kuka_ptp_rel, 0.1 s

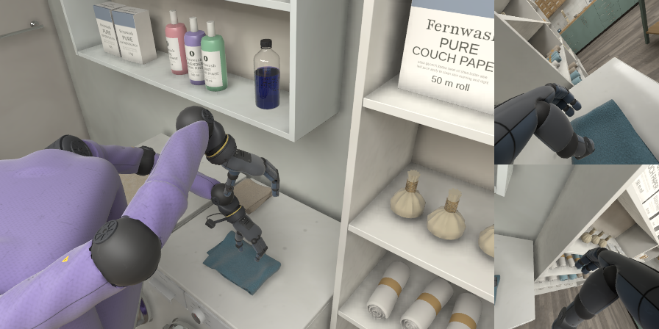R joints 119 -1 -91 76 -99 87 -102, 490 73 510, 0 0 -100, 100 0 0, 83, tips 17 -11 104, 26 92 107, 7 92 107. L joints 33 52 -50 97 58 -46 -1, 478 276 107, 0 -2 -100, -82 57 -1, 50, tips 17 -7 105, 26 -73 107, 7 -73 107. Torso joints 499. Camera 478 -628 1062, 1 82 -57, 100 -4 -5

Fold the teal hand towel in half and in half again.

L: PTP_REL {A1 -2.83, A2 1.53, A3 1.44, A4 3.19, A5 -4.79, A6 -0.38, A7 6.96}
L: GRIP(49.8)
